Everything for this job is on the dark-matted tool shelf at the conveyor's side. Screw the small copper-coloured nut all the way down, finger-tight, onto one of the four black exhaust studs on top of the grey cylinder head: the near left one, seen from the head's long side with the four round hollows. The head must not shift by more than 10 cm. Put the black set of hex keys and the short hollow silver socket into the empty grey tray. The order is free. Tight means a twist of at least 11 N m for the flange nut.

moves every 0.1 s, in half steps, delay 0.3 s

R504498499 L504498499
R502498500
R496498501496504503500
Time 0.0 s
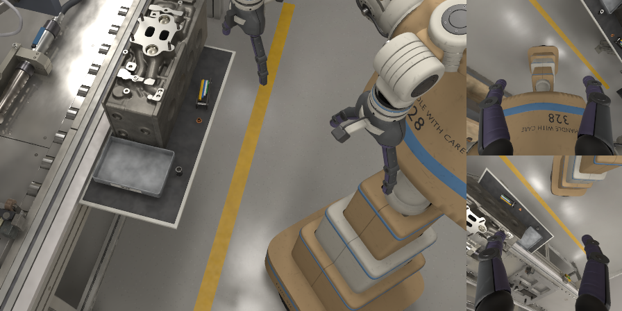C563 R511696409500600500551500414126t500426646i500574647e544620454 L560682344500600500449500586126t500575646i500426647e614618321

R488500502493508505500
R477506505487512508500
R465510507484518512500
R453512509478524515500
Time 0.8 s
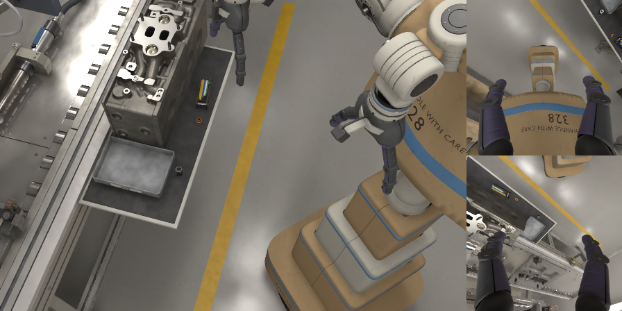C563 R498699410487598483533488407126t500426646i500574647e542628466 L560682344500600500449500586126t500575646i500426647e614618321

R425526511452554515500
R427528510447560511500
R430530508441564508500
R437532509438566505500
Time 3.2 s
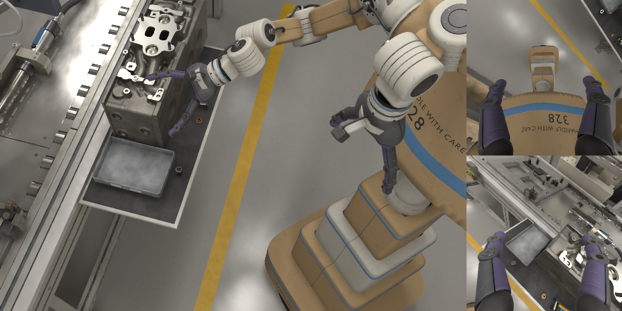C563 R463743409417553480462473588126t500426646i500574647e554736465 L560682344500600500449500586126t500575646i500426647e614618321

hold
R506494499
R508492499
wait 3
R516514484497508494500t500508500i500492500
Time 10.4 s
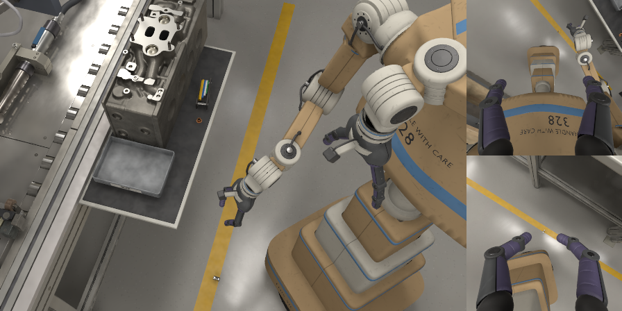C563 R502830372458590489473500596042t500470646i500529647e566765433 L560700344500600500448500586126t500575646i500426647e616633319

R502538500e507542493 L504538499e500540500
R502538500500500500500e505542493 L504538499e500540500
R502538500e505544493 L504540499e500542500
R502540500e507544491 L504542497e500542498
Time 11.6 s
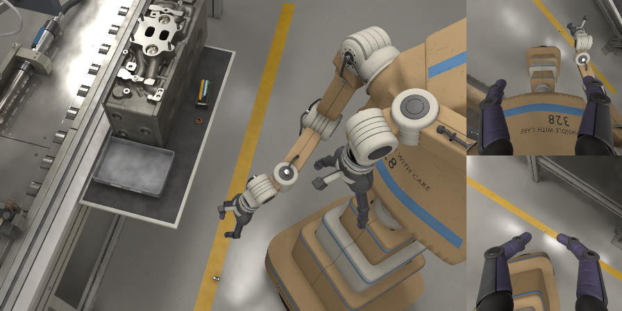C563 R502857372458590488473500596042t500470646i500529647e571793429 L560727344500600500449500586126t500575646i500426647e616659319

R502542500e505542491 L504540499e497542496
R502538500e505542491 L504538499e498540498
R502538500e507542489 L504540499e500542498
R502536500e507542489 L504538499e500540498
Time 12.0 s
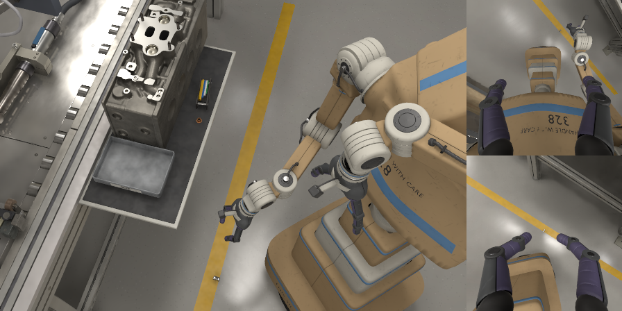C563 R502866373458590488473500596042t500470646i500529647e572802427 L560736344500600500449500586126t500575646i500426647e617668319

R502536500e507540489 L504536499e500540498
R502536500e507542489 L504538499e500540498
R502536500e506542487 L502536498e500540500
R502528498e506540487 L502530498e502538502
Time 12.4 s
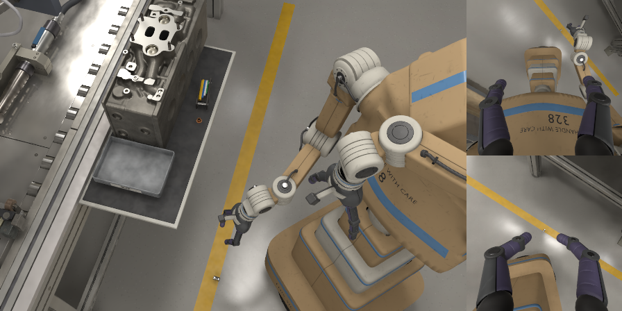C563 R502875373458590488473500596042t500470646i500529647e574811425 L560745344500600500449500586126t500575646i500426647e617676318

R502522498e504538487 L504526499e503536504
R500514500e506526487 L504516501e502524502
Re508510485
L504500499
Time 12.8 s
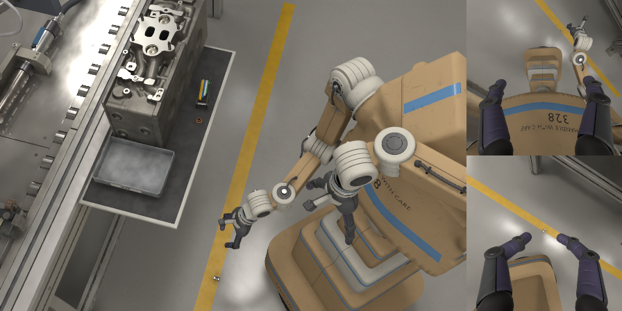C563 R502881372458590488473500596042t500470646i500529647e575818423 L560751344500600500449500586126t500575646i500426647e617682318

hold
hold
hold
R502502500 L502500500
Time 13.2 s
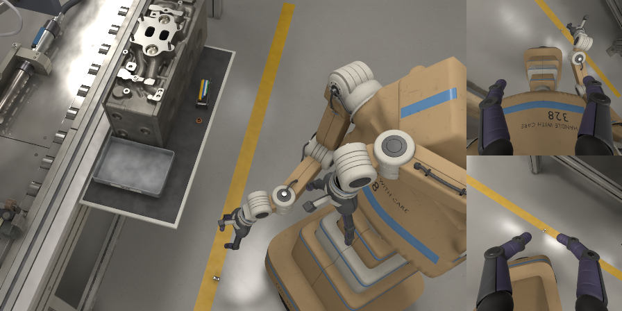C563 R502882372458590488473500596042t500470646i500529647e577821421 L560753344500600500449500586126t500575646i500426647e618685319

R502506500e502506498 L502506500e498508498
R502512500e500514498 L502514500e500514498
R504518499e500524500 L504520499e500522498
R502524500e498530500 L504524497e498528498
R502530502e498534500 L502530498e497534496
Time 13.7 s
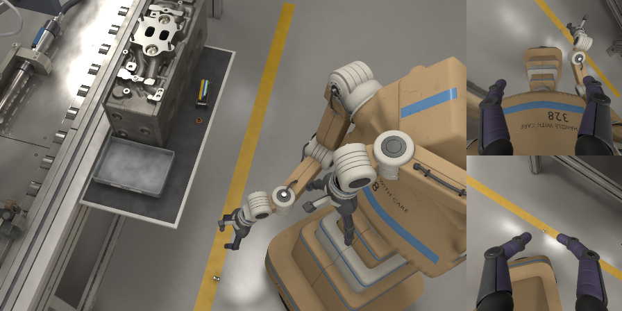C563 R502884372458590488473500596042t500470646i500529647e577823421 L560754344500600500449500586126t500575646i500426647e618687319

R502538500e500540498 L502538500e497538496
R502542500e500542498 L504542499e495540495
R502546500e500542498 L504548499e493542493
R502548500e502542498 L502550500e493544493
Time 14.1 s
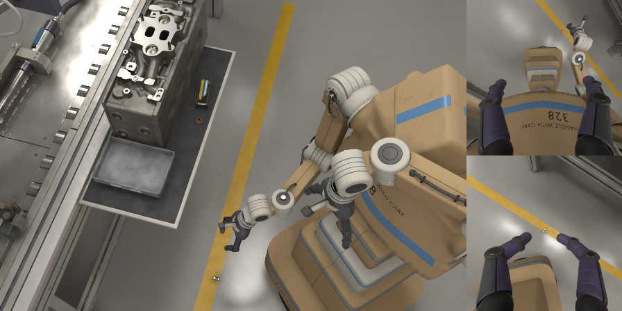C563 R502891373458590489473500596042t500470646i500529647e577830421 L560761344500600500449500586126t500575646i500426647e618694318

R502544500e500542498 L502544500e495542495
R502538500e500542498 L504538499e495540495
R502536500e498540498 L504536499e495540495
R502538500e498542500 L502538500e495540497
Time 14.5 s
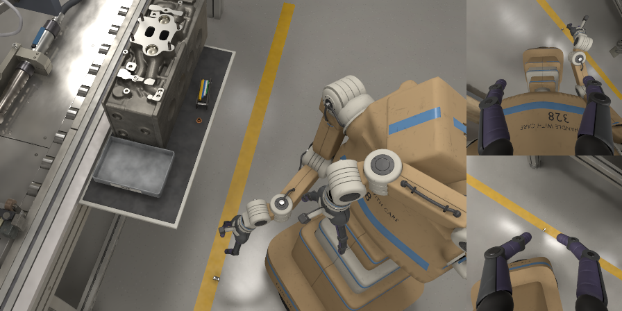C563 R502901373458590489473500596042t500470646i500529647e577839421 L560772344500600500449500586126t500575646i500426647e617703317

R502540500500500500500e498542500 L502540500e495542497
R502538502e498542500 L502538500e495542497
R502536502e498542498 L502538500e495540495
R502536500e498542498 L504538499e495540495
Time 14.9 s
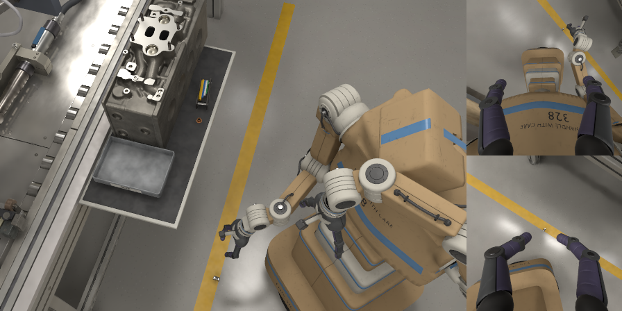C563 R502910373458590488473500596042t500470646i500529647e577848421 L560780344500600500449500586126t500575646i500426647e616711316

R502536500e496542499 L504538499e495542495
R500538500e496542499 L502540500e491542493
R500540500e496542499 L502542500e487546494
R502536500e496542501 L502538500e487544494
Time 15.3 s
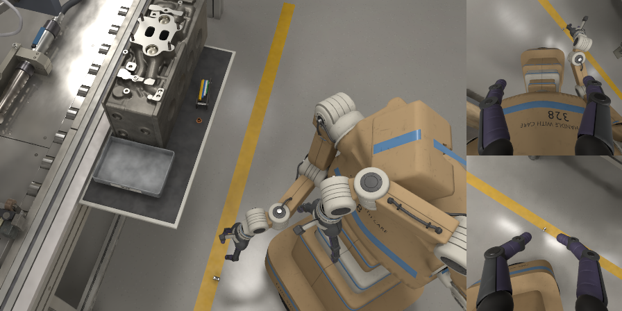C563 R502918373459590489473500596042t500470646i500529647e577855421 L560788344500600500449500586126t500575646i500426647e616718315

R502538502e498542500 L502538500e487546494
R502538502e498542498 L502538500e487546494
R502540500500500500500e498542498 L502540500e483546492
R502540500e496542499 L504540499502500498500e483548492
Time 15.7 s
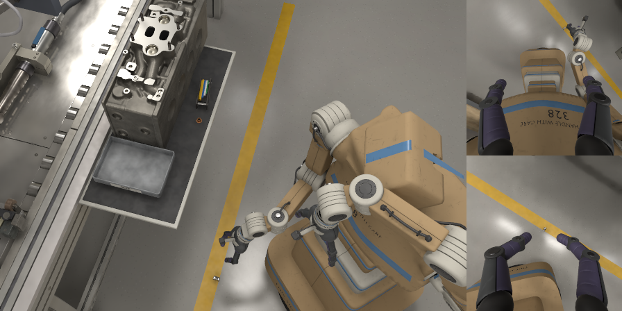C563 R502928373459590489473500596042t500470646i500529647e576867422 L560798344500600500449500586126t500575646i500426647e614730313

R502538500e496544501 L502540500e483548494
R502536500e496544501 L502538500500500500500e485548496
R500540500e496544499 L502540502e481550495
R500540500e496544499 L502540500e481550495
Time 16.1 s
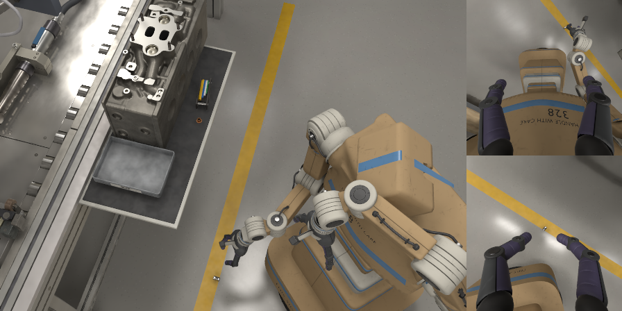C563 R503937373459590489473500596042t500470646i500529647e576876422 L560807344501600501448500586126t500575646i500426647e610739311

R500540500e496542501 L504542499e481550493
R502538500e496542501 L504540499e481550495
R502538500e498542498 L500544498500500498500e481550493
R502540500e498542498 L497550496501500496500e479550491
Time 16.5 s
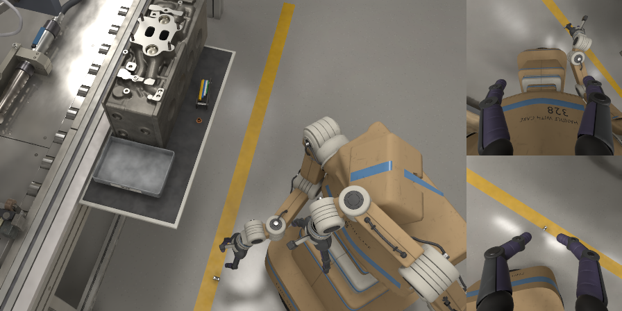C563 R502946373459590489473500596042t500470646i500529647e575885422 L559816344501600501449500586126t500575646i500426647e607750310

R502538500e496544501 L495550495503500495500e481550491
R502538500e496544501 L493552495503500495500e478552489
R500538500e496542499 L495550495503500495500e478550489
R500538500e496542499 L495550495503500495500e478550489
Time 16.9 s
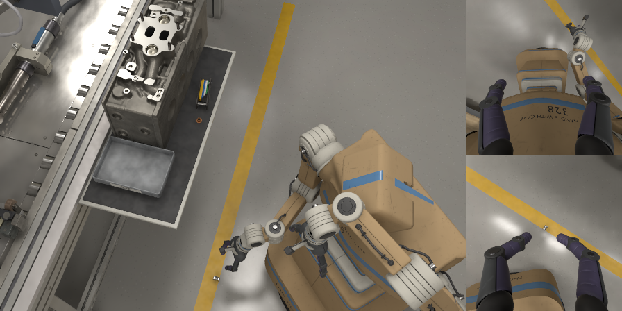C563 R503956373459590489473500596042t500470646i500529647e575895422 L559827343503600501449500586126t500575646i500426647e603761308

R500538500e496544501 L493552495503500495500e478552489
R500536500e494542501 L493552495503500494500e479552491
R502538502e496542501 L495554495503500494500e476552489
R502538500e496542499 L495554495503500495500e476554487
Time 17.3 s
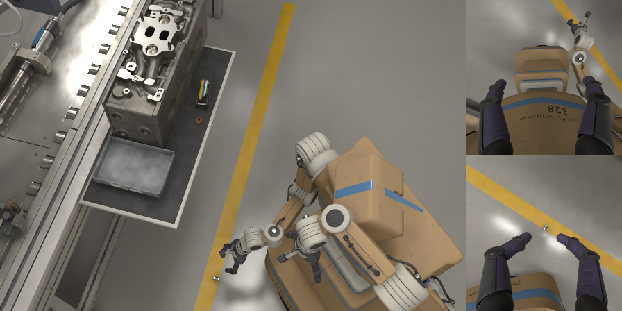C563 R503964373459590489473500596042t500470646i500529647e575902423 L557837342506600503449500586126t500575646i500426647e600769306

R500538498e496544499 L495554495503500495500e476554485
R498536498e494542499 L493550495503500495500e478552489
R500534500e494542501 L495546495503500495500e481550491
R500530500e492544501 L495542495503500495500e485548494
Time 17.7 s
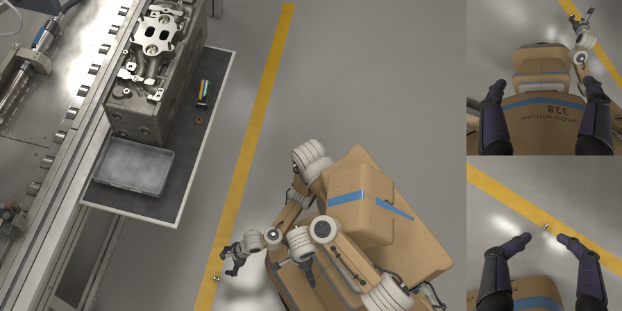C563 R503974373459590489473500596042t500470646i500529647e574913423 L556850341511599506449500586126t500575646i500426647e594783303

R500520498e490538501 L497534496503500495500e490540497
R500514498e494526501 L500524498e490530497
R498508500500500502500e498514498 L500516498502500498500e490520497
Re500504498
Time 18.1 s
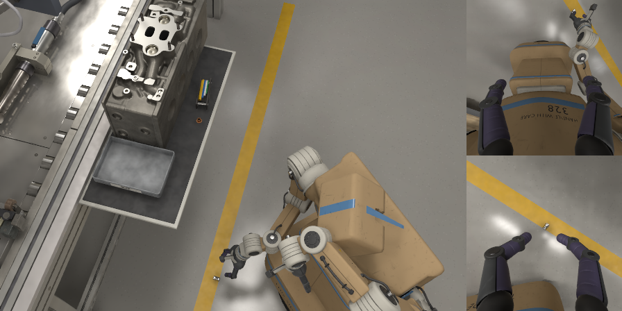C563 R502981373459590488473500596042t500470646i500529647e572922424 L554860340514599508448500586126t500575646i500426647e591792301

L502502500
hold
hold
hold
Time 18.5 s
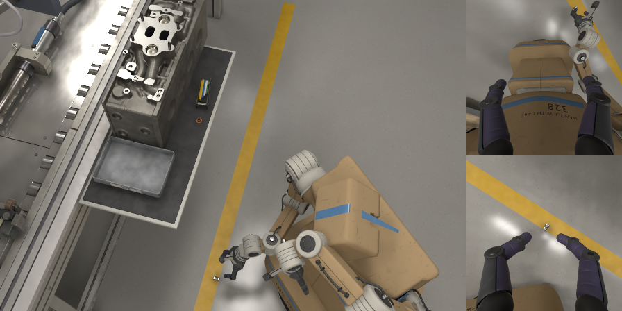C563 R502982372458590488473500596042t500470646i500529647e572924424 L554863340516598509449500586126t500575646i500426647e590795301

R494520501500484500500t500497500i500503500
R488542504502466498500
R489554508502456498500
R489554508502454498500
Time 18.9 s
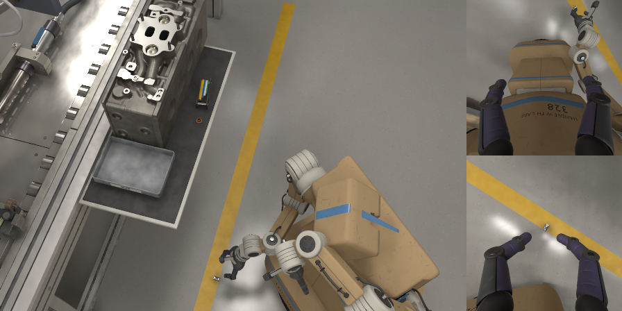C563 R502983372458590488472500596042t500470646i500529647e572924424 L554863340516598509449500586126t500575646i500426647e590795300

R489556506501452496500
R486556504499452496500
R486556504500452498500
R487556506500454498500
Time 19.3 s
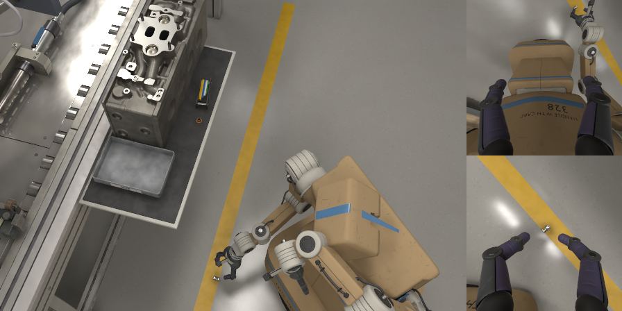C563 R498997373467591477440498580048t500467646i500532647e572924425 L554864340516598509449500586126t500575646i500426647e590795300

R485556508501452496500
R484554504501454496500
R486552502502464498500
R490550497500476498500
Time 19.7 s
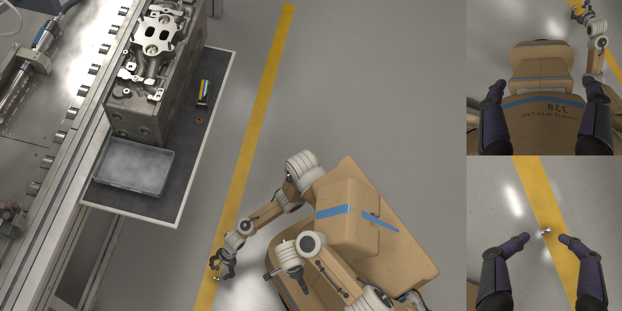C563 R496999374478592468416499555048t500467646i500532647e560924424 L554864340516598509449500586126t500575646i500426647e590795300

R494542497500488498500
R495532497
R497524494
R499514496
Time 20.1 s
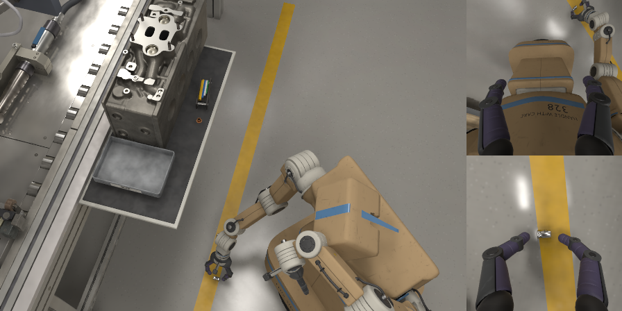C563 R494999373486593465407500538048t500467646i500532647e545921420 L554864340516598509449500586126t500575646i500426647e590795300

R502504498
hold
hold
R502496502
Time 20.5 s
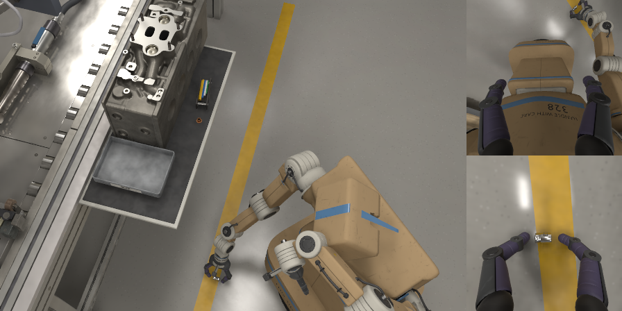C563 R493999372486593465407501538048t500467646i500532647e539919415 L554864340516598509449500586126t500575646i500426647e590795300

Rt500505500i500495500
hold
R500498500t500505500i500495500
Rt500505500i500495500
Rt500505500i500495500
R504496501t500505500
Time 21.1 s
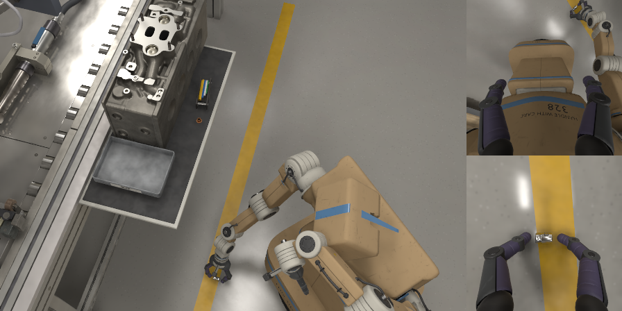C563 R493999372486593465407500538040t500472646i500528647e538918415 L554864340516598509449500586126t500575646i500426647e590795300

R504496501500498500500t500505500i500495500
R504492501t500505500i500495500
R502484500t500505500i500495500
R500476500t500505500i500495500
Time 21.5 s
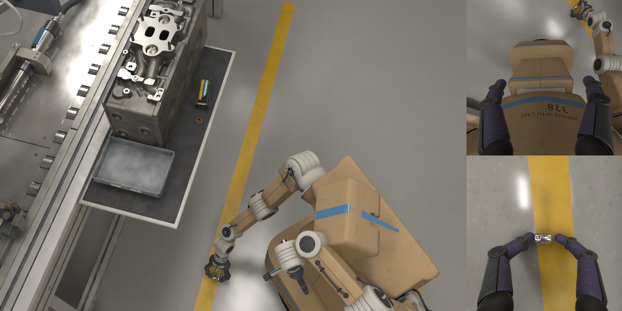C563 R493999372486593465407500538032t500477646i500525647e538918415 L554864340516598509449500586126t500575646i500426647e590795300

R502470502t500501500i500495500
R508452501t500503499i500495499
R512434500500504500500t500508497i500488496
R516418502498514500500t500513494i500482492e566514537
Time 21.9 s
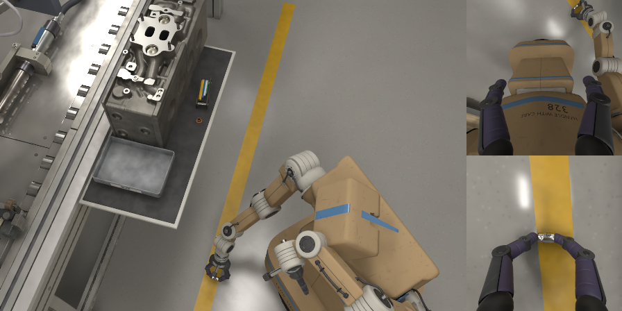C563 R493999372486593465407500537023t500482646i500521647e543921419 L554864340516598509449500586126t500575646i500426647e590795300

R518412499498526502500t500513494i500482492
R518418498499536504500t500514495i500480492
R515430494497544505500i500482493
R513436494496546503500t500512496
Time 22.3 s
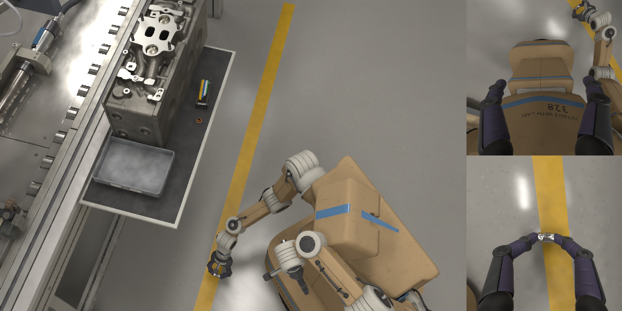C563 R496999373484593466410500544017t500484645i500517646e558924426 L554864340516598509449500586126t500575646i500426647e590795300

R512436496496546503500
R514436496497546505500
R514436496497546505500
R514438496497546505500e469498537
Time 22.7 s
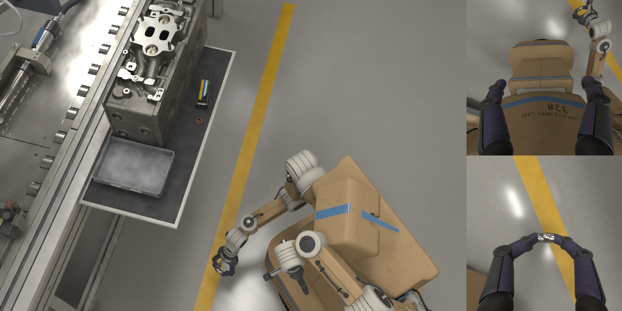C563 R498993372472592471428499569017t500484645i500518646e572924427 L554864340516598509449500586126t500575646i500426647e590795300

R514438496499546504500e427498539
R512448498498540502500e398496522
R508460501500532502500e385492502
R503478504502518502500e416492494
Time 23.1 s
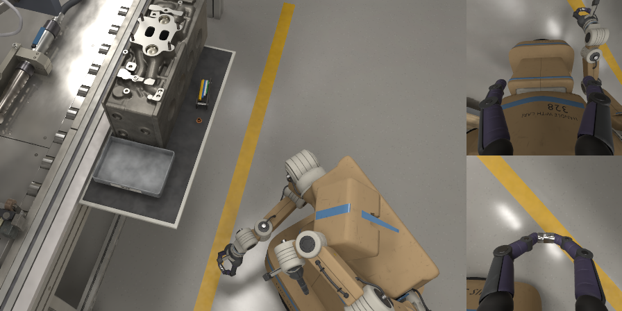C563 R501980372461590480455500589017t500484645i500518646e567923434 L554864340516598509449500586126t500575646i500426647e590795300

R499490504
R500496502502502500500t500510496i500485494
Rt500506498i500490497
Rt500504499i500492498
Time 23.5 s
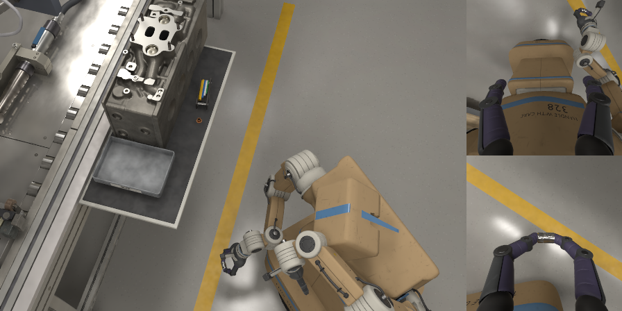C563 R502973373456589487472501596017t500485645i500518646e552922435 L554864340516598509449500586126t500575646i500426647e590795300

hold
hold
L502496500
R499490496e503496495 L502492500
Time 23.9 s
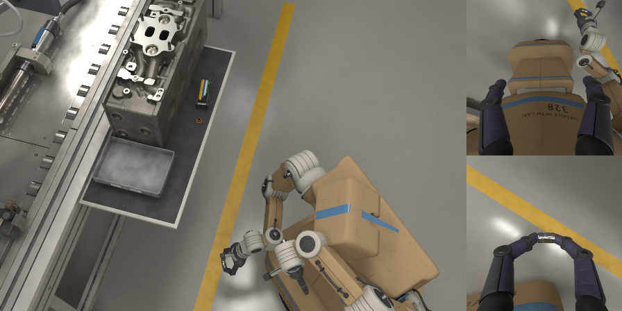C563 R502973373457589488473500596018t500484646i500518646e551921435 L554864340516598509449500586126t500575646i500426647e590795300

R501482496e505488493 L504484499e503486504
R501474496e509482495 L504476499e507478505
R502468498e514476496 L504472499498500502500e507472507
R502462500e516470498 L502466500e507468509
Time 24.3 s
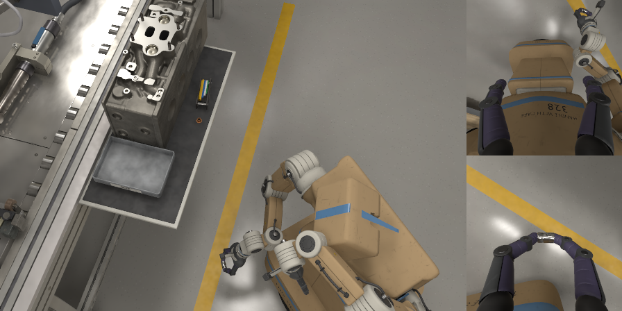C563 R501972372457589488473500596018t500484646i500518646e550920434 L554863340516598509449500586126t500575646i500426647e591793301

R502456500e518464498 L502460502e507462509
R502452500500500502500e514460498 L502454500e510456511
R502446498e504456497 L502448500e512454514
R502440500e494454499 L504442499e515452518
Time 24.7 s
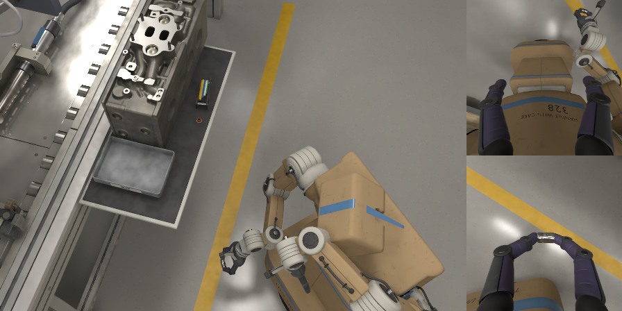C563 R501966372457589488473500596018t500484646i500518646e553913434 L554856340515598509449500586126t500575646i500426647e593786303

R502444500e502456498 L504448499e512454514
R502450500e514458498 L502452500e510456511
R502454500e522460495 L502458500e505460509
R500450498e516458496 L502452500e507458509
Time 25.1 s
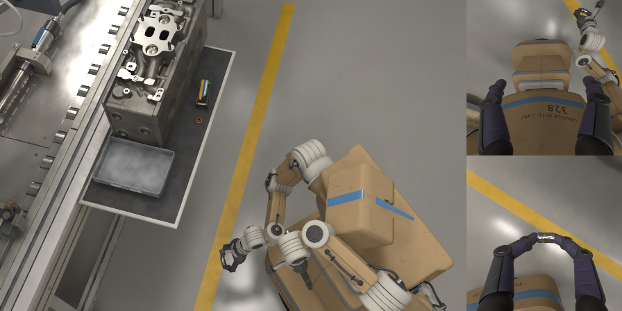C563 R501954372456589487473500596018t500484646i500518646e553903434 L554845340515598508449501586126t500575646i500426647e596775306

R502450498e516458496 L502452500e507458509
R502450500e518458496 L502454500e505458509
R502452500e518458496 L502454500e505458507
R502452500e514458496 L504452499e507458507
